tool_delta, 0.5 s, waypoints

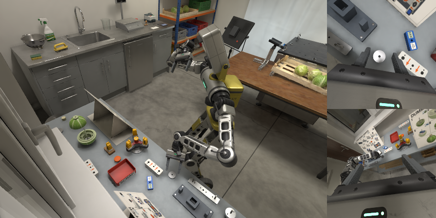R 126 557 1047, -34 50 -80, -70 43 57, 110. L 96 969 572, -15 82 -55, -96 0 27, 62. Base. Camera 1041, 3 65 76, 100 -4 0

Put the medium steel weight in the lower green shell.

R500500500 L471500542499500501500 B500500500
